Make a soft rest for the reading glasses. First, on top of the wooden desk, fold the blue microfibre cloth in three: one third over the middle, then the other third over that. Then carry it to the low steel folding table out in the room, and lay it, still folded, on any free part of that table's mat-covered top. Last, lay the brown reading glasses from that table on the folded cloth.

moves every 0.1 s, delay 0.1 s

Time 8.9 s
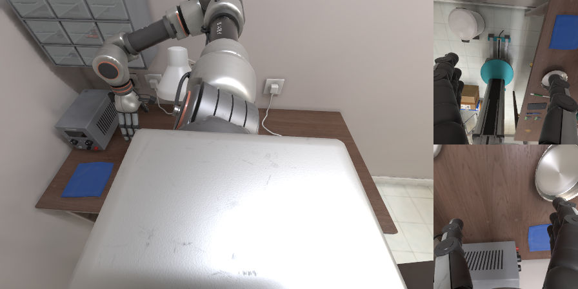C553 R430625371500600500492500400126t500425645i523574647m500574647r477574647e506541391 L377579260500600500508500600126t500576645i523426647m500426647r477426647e401531181 E414553

hold
E509498
E533494
E566487
E598481
E621476
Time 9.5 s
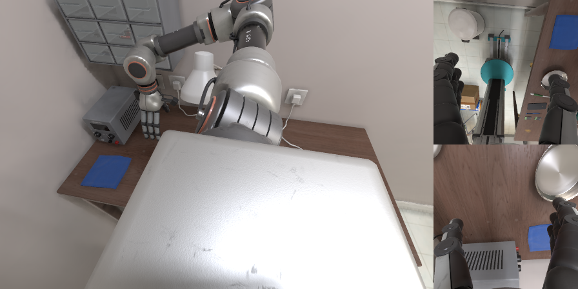C551 R455626380500600500475500403126t500425645i523574647m500574647r477574647e534542387 L384579280500600500525500597126t500576645i523426647m500426647r477426647e394532199 E424551

E629475
E623476
E601480
E568486
hold
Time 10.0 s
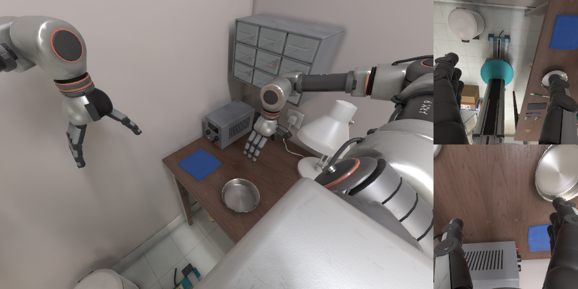C544 R553628377500600500422500437126t500425645i523574647m500574647r477574647e620544335 L436582340500600500578500563126t500576645i523426647m500426647r477426647e395534268 E461544

hold
hold
hold
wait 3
R500498500 L500498500
R500492500e500492500 L500492500e500492500
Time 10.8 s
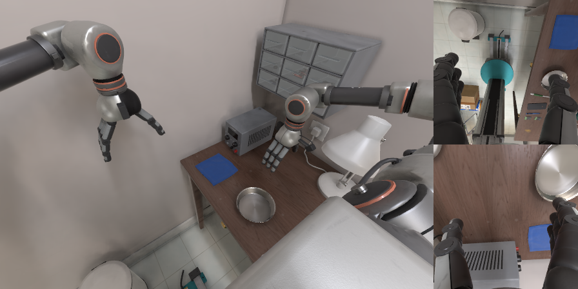C543 R565628372500600500417500444126t500425645i523574647m500574647r477574647e628545325 L446582344500600500583500556126t500576645i523426647m500426647r477426647e399534276 E466543

R500485500e500484500 L500485500e500484500
R500479500e500480500 L500479500e500479500
R500474499e500477499 L500474499e501477500
R500476500e500479499 L500476500e501479500
R500483500e500483500 L500482500e500483500
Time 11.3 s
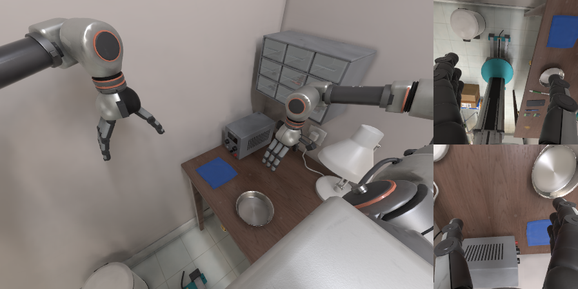C543 R565627372500600500417500444126t500425645i523574647m500574647r477574647e629544324 L446581344500600500583500556126t500576645i523426647m500426647r477426647e399533276 E466543

R500484501e500483500 L500484500e500483500
R500484500e500483500 L500484500e500483500
R500483500e500483500 L500484500e500483500
R500482500e500483500 L500483500e500483500
R500483500e500483500 L500483500e500483500
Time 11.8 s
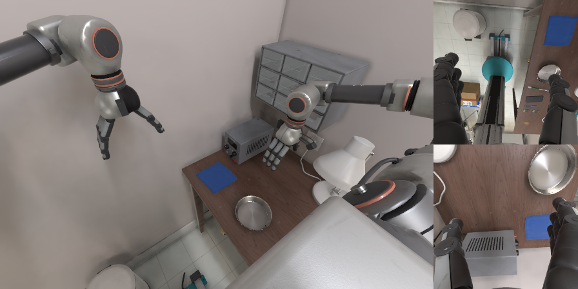C543 R565626372500600500417500444126t500425645i523574647m500574647r477574647e629544324 L446580344500600500583500556126t500576645i523426647m500426647r477426647e399533276 E466543

R500484500e500483500 L500483500e500483500
R500486500e500485501 L500486500e499485500
R500491500e500488501 L500491500e499488501
hold
hold
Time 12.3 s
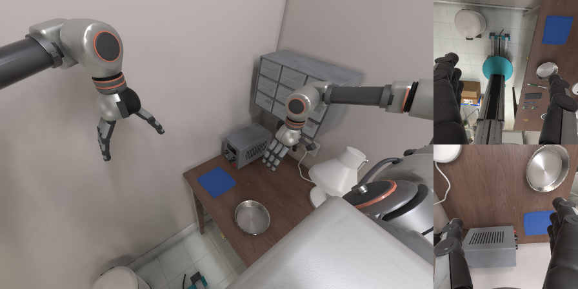C543 R565628372500600500417500444126t500425645i523574647m500574647r477574647e628545325 L446582344500600500583500556126t500576645i523426647m500426647r477426647e399535277 E466543

hold
hold
hold
L500500500 B501500504
R500500500 B505500516
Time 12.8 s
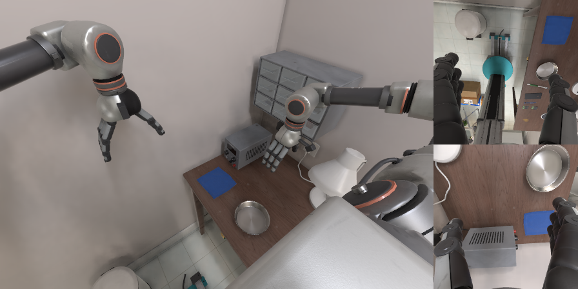C543 R565628372500600500417500444126t500425645i523574647m500574647r477574647e629545325 L446582344500600500583500556126t500576645i523426647m500426647r477426647e399534277 E466543

B511500533
B516500549
B520499559
B521498564
B521497563
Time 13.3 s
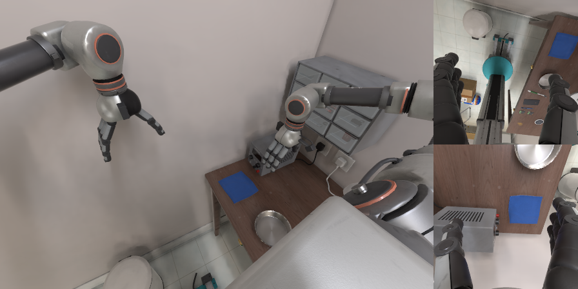C543 R565628372500600500417500444126t500425645i523574647m500574647r477574647e632545320 L446582344500600500583500556126t500576645i523426647m500426647r477426647e401534278 E466543

B518496557
B515497547
B510498533
B504498516
hold
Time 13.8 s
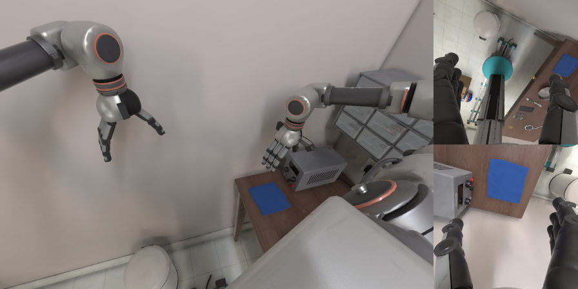C543 R566628372500600500417500444126t500425645i523574647m500574647r477574647e630545323 L446583344500600500583500556126t500576645i523426647m500426647r477426647e400534276 E466543

hold
hold
hold
hold
hold
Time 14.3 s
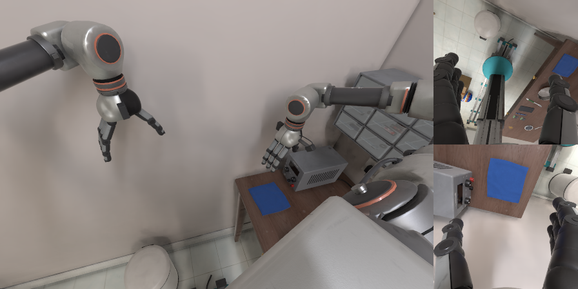C543 R565628372500600500417500444126t500425645i523574647m500574647r477574647e628545325 L446582344500600500583500556126t500576645i523426647m500426647r477426647e399534277 E466543

hold
hold
hold
R500504501500497500500t500501500i500499500m500499500r500499500
R499508503500492500500t500506500i500494500m500494500r500494500
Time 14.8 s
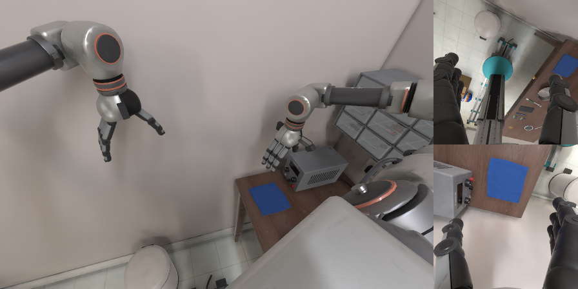C543 R565629372500600500418500443126t500425645i523574647m500574647r477574647e628545325 L446582344500600500583500556126t500576645i523426647m500426647r477426647e399534277 E466543

R500513505500489500500t500512500i500488500m500488500r500488500
R501516506500486500500t500511500i500489500m500489500r500489500
R501518506500484500500t500509499i500490499m500490499r500490499
R501519506500483500500t500507499i500489499m500489499r500489499
R501519507501483500500t500506500i500489500m500489500r500489500
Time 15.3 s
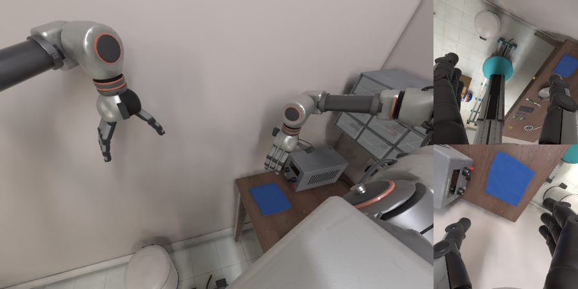C543 R565637375500600499435499424103t500438645i523559647m500559647r477559647e627550327 L446582344500600500583500556126t500576645i523426647m500426647r477426647e399534276 E466543

R500519507501483500500t500506500i500488500m500488500r500488500
R500519507500483500500t500507500i500487500m500487500r500487500
R500519507500483500500t500508500i500488500m500488500r500488500
R501519507501483500500t500509500i500488500m500488500r500488500
R501519507501483500500t500510500i500488500m500488500r500488500
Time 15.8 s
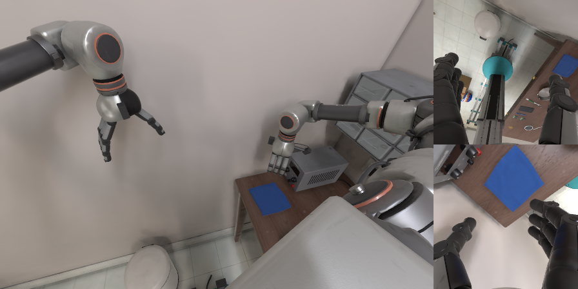C543 R566649379500600500467500406074t500448645i523539647m500539647r477539647e625559330 L446582344500600500583500556126t500576645i523426647m500426647r477426647e399534276 E466543

R501519506500482500500t500510500i500488500m500488500r500488500
R500519506500482500500t500511500i500488500m500488500r500488500
R500519507500483500500t500510500i500490500m500490500r500490500
R501519507501483499500t500511500i500495500m500495500r500495500
R501520507501483500500t500512499i500496500m500496500r500496500
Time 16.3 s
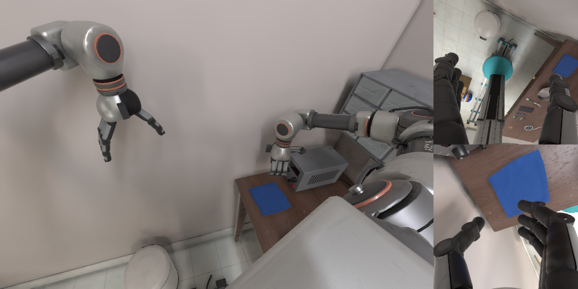C543 R566659383500600499497499400047t500460645i523524647m500524647r477524647e623566332 L446582344500600500583500556126t500576645i523426647m500426647r477426647e399534276 E466543

R500519507500484500500t500512499i500498500m500498500r500498500
R501517506500484500500i500499500m500499500r500499500
R500515505501486500500t500505499i500496499m500496499r500496499
R500512504501490500500t500501500i500499500m500499500r500499500
R500508503500493500500t500502500
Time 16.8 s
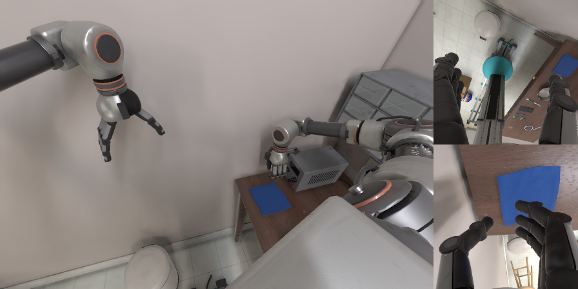C543 R566668386500600500527500404031t500472644i523521646m500521646r477521646e619574333 L446582344500600500583500556126t500576645i523426647m500426647r477426647e399534276 E466543

R500504501500496500500t500508498i500497499m500497499r500497499
R500501500t500501500i500501500m500501500r500501500
Rt500501500i500500499m500500499r500500499
Rt500506499i500498500m500498500r500498500
R500502500t500500501i500501500m500501500r500501500
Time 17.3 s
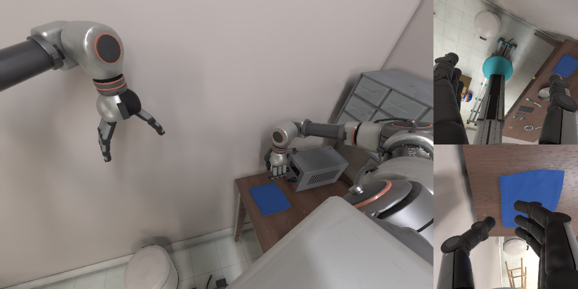C543 R566670387500600500532500405027t500475644i523520646m500520646r477520646e619576333 L446582344500600500583500556126t500576645i523426647m500426647r477426647e399534277 E466543

R498509500499500499500t500505499i500498500m500498500r500498500
R495518500497500499500t500498501i500503501m500503501r500503501
R491528500495501499500t500499501
R490533499495501498500
R491531499496501498500r500501500
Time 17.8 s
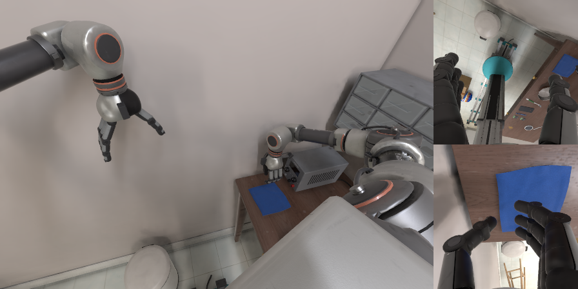C543 R563682386502600493531493405027t500477645i523522647m500522647r477522647e612586335 L446582344500600500583500556126t500576645i523426647m500426647r477426647e399534276 E466543

R493525499497501498500
R496518499498500499500
R499513500
R500511500
R500511500
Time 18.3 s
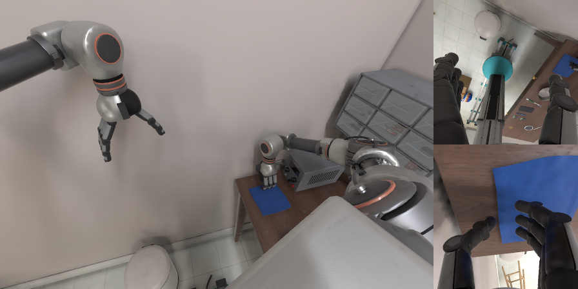C543 R561691386503599489530489405028t500476645i523522647m500522647r477522646e606593336 L446582344500600500583500556126t500576645i523426647m500426647r477426647e399534277 E466543

R500510500
R500510500
R499506500
hold
hold
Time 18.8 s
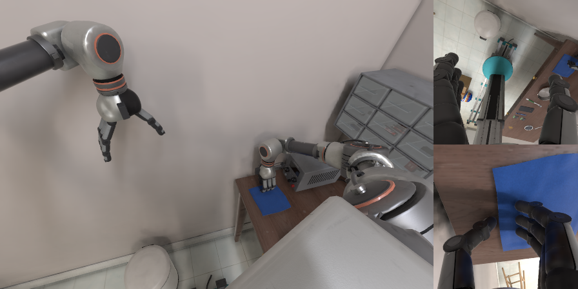C543 R561696386503599489530489405028t500477645i523522647m500522647r477522646e604596336 L446582344500600500583500556126t500576645i523426647m500426647r477426647e399534277 E466543

R500502500
R500504500t500499500
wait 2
Rt500498501
hold
Rt500500501i500497500m500497500r500497500
Rt500503501i500495500m500495500r500495500
Ri500495500m500495500
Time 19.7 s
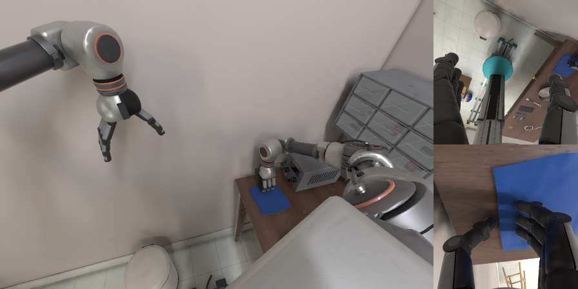C543 R561696387503599490530490405026t500478644i523521647m500521647r477521647e604596336 L446582344500600500583500556126t500576645i523426647m500426647r477426647e399534277 E466543

R501504499t500504500i500495500m500495500r500495500
R501504499t500505500i500495500m500495500r500495500
Ri500495500m500495500r500495500
Rt500505500i500495500m500494500r500495500
Rt500504500i500495500r500495500
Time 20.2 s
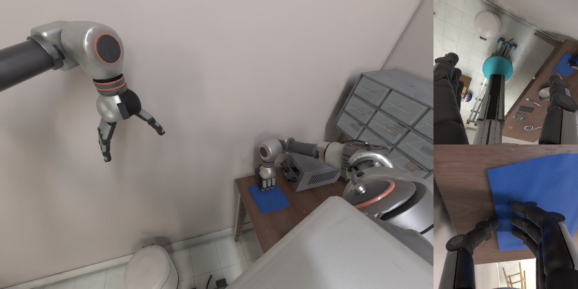C543 R561696387503600490530490405016t500481645i523515647m500515647r477514647e604596336 L446582344500600500583500556126t500576645i523426647m500426647r477426647e399534277 E466543

Rt500504500
Rt500504500
Rt500504501
Rt500501499i500498499m500498499r500498499
Rt500505498i500495499m500495499r500496499
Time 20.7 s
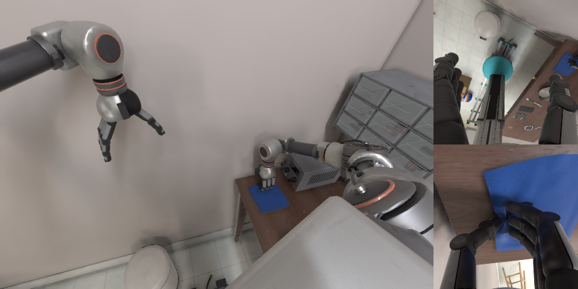C543 R561696387503599490530490405006t500487645i523510647m500511647r477510647e604596336 L446582344500600500583500556126t500576645i523426647m500426647r477426647e399534277 E466543

Rt500509496i500493498m500493498r500493498
Rm500493498
hold
hold
R501493498t500504499i500499500m500495499r500499500
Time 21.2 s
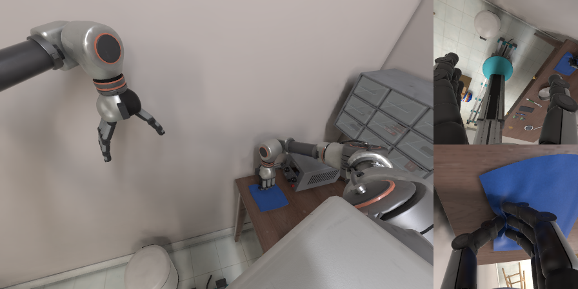C543 R561696386503599490530489405002t500490643i523505645m500509646r477504645e604596336 L446582344500600500583500556126t500576645i523426647m500426647r477426647e399534277 E466543

R502485496t500503499m500496499r500501500
R503482491r500501501
R504483485t500501500i500501501r500502501
R506491480m500497499
R507501480t500500501
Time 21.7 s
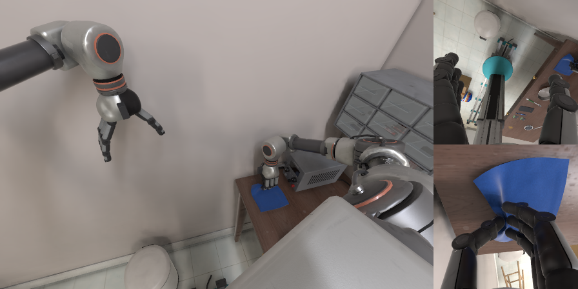C543 R563688381503599490530490405002t500489644i523504646m500509647r477505646e610590335 L446582344500600500583500556126t500576645i523426647m500426647r477426647e399534277 E466543

R505509485i500501500
R503513491
R501509496
R500503499m500498500r500501501
R500500500t500500499
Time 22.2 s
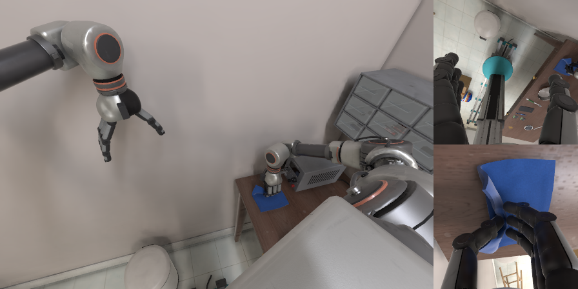C543 R565693375503599490530489405002t500488645i523505646m500508647r477505646e613589333 L446582344500600500583500556126t500576645i523426647m500426647r477426647e399534276 E466543

hold
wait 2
Rt500501500
hold
R500500499
R501499497t500497500i500505501m500503500r500504500
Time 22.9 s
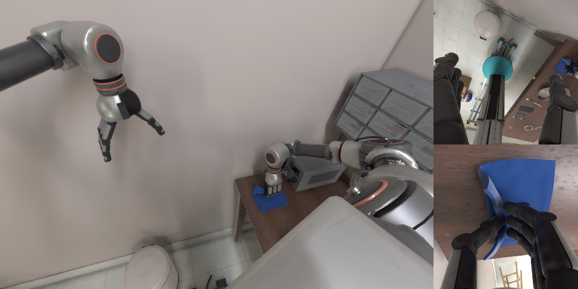C543 R565692375503599490530489405002t500488645i523506646m500507647r477506647e613589333 L446582344500600500583500556126t500576645i523426647m500426647r477426647e399534276 E466543

R502498495t500492500i500512501m500510500r500511500
R502499494t500489500i500515500m500514499r500514500
R502499493i500512500r500512500
R502500494m500507500
R502500494
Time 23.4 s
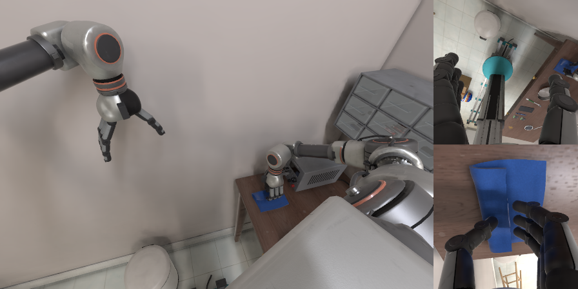C543 R566692372503599490530489405024t500478645i523520646m500520646r477520647e615587332 L446582344500600500583500556126t500576645i523426647m500426647r477426647e399534276 E466543

R502501494
R502501495i500501500r500501500
R501502496
R501503496
R501500497
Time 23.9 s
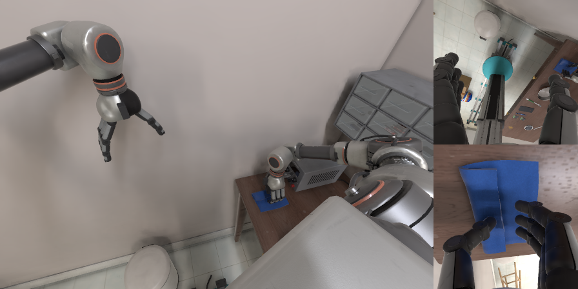C543 R567693369503599490530489405027t500477645i523522647m500521647r477522647e616586331 L446582344500600500583500556126t500576645i523426647m500426647r477426647e399534276 E466543

R501494498
R501489496
R501486494
R502481493
R502480491500498500500
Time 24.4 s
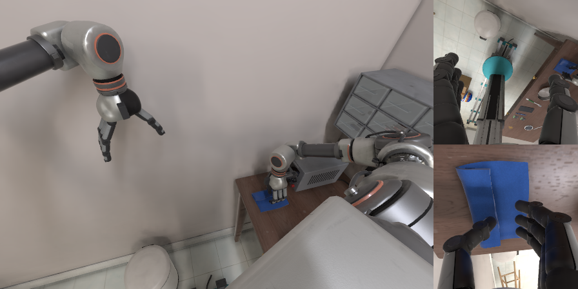C543 R567687367503599490530489405027t500477645i523522647m500521647r477522647e618582331 L446582344500600500583500556126t500576645i523426647m500426647r477426647e399534276 E466543

R502484489502492501500
R501489488504487503500
R500492488505485503500
R501493488504486502500
R500495491503489502500
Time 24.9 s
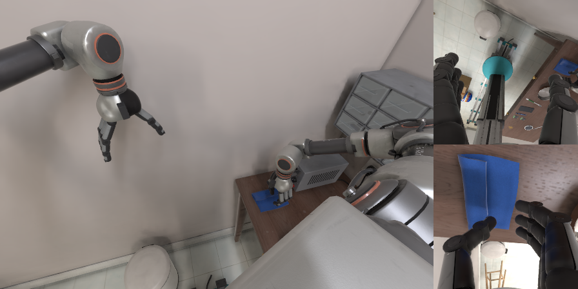C543 R568680360501600498551497414027t500477645i523522647m500521647r477522647e624570329 L446582344500600500583500556126t500576645i523426647m500426647r477426647e399534277 E466543

R500497494502487502500
R501499497501472501500
R500500499500456500500
R500500501500449500500
R500500501500448500500
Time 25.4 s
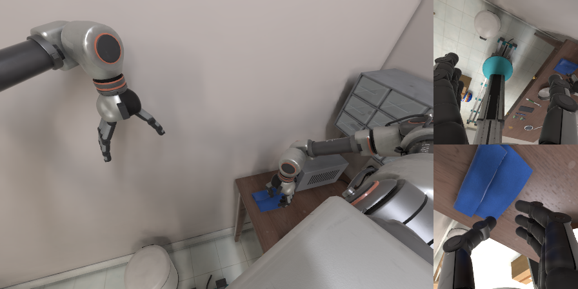C543 R568679358500600500588500452027t500477645i523522647m500521647r477522647e625568329 L446582344500600500583500556126t500576645i523426647m500426647r477426647e399534276 E466543

R500500500500448500500
R500500499500448500500
R500500500500448500500
R500500500500448500500
R500500500500448500500
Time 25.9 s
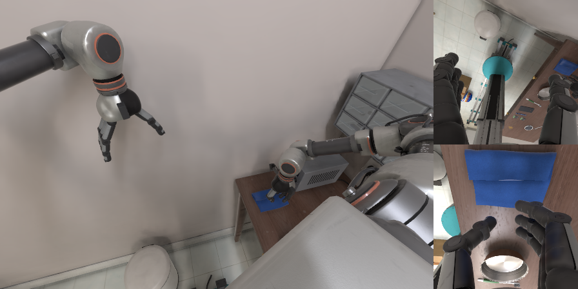C543 R568679358500600500587500549027t500477645i523522647m500521647r477522647e625567329 L446582344500600500583500556126t500576645i523426647m500426647r477426647e399534277 E466543

R500500500500447500500
R500500500500447500500
R500500500500448500500
R500500501500448500500
R500500501500453500500
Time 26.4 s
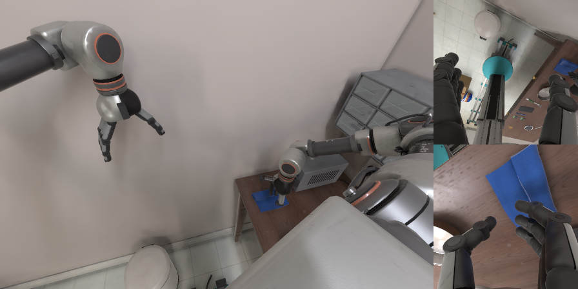C543 R568679358500600500504500600027t500477645i523522647m500521647r477522647e625567329 L446582344500600500583500556126t500576645i523426647m500426647r477426647e399534276 E466543

R500500500499473500500
R500500499499492500500
R500500500500499500500
R500500500
R500502500
R502510499503501501500
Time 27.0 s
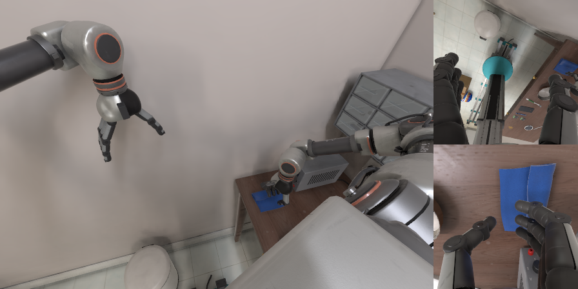C543 R568679358500600500470500595027t500477645i523522647m500521647r477522647e625567329 L446582344500600500583500556126t500576645i523426647m500426647r477426647e399534276 E466543

R504519499506502502500
R504523499506502502500
R504522499506501502500
R503517499
R501513499502500500500
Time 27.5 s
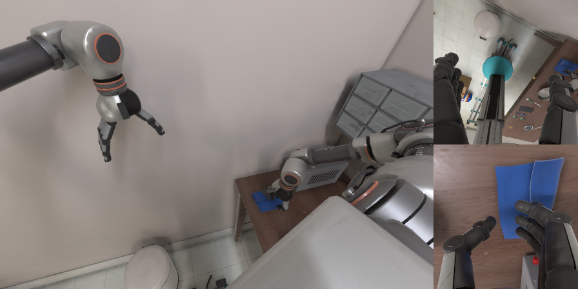C543 R570689358497600509472490596027t500477645i523522647m500521647r477522647e624572328 L446582344500600500583500556126t500576645i523426647m500426647r477426647e399534276 E466543

R500511500
R500511500
R500511500
R500510500
hold
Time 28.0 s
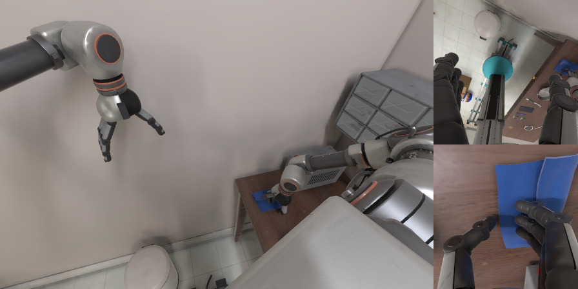C543 R570696358497599510473489596027t500477645i523522647m500521647r477522647e623577328 L446582344500600500583500556126t500576645i523426647m500426647r477426647e399534276 E466543

R500503500
hold
Rt500498501
Rt500501501i500496500m500496500r500496500
Rt500503501i500495500m500495500r500495500
Ri500495500m500495500r500495500
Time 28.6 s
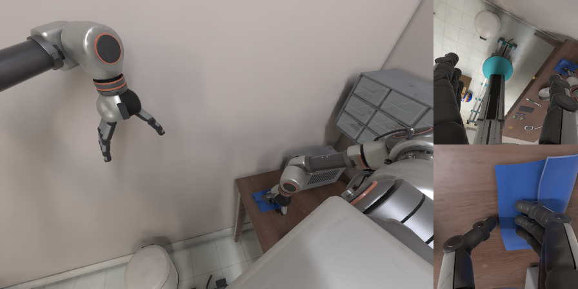C543 R570696358497599510472490596025t500478644i523521647m500520647r477521647e623577328 L446582344500600500583500556126t500576645i523426647m500426647r477426647e399534277 E466543

R500503501t500504501i500495500m500494500r500495500
Rt500504500i500495500m500494500r500495500
Rt500505500i500495500m500494500r500495500
Rt500505500i500495500m500495500r500495500
Rt500505500i500495500r500495500
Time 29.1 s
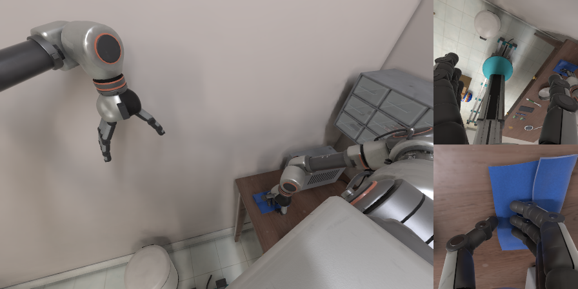C543 R570696358497599510472490596015t500481645i523514647m500513647r477514647e623577329 L446582344500600500583500556126t500576645i523426647m500426647r477426647e399534277 E466543

Rt500505500
Rt500505500
Rt500501500m500498500
Rt500504499i500496499m500496499r500496499
Rt500508497i500494498m500493498r500494498
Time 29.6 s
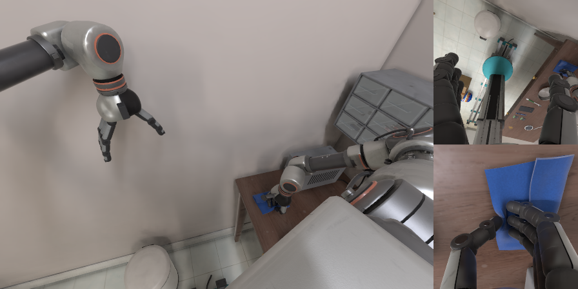C543 R570696358497599510473489596006t500486645i523510647m500510647r477510647e623577328 L446582344500600500583500556126t500576645i523426647m500426647r477426647e399534277 E466543

Rt500509496i500494498r500494498
Rm500494498
Rt500505498
Rt500504499i500499500m500495499r500499500
Rt500503499m500496499r500501500
Ri500501500
R500500500t500501500i500501501m500497499r500501501
R499493504r500501501
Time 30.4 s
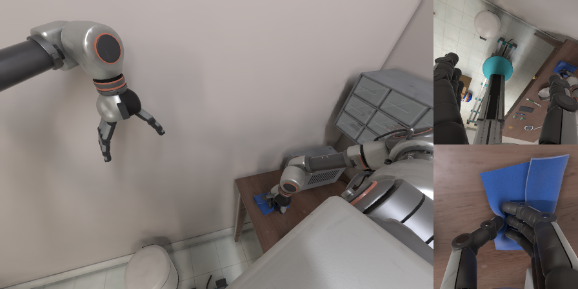C543 R570696358497599511472489596003t500488644i523505645m500509647r477505645e623577328 L446582344500600500583500556126t500576645i523426647m500426647r477426647e399534277 E466543

R498485509r500501501
R497482513t500501500
R495484517
R493491520
R494499521t500500499
